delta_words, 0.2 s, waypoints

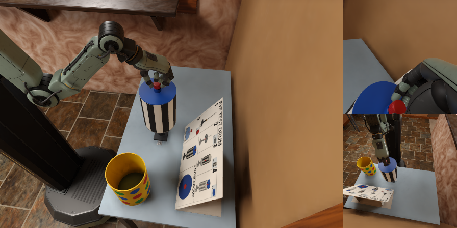R -61 583 585, -1 100 0, 97 1 24, 21, tips 20 34 148, 31 73 150, 9 75 150, -13 52 68. Camera 1715, -1 80 60, 100 1 0

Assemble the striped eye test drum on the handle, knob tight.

R near 1 cw 18 close 15t501511497i499495498m500492497r500500500
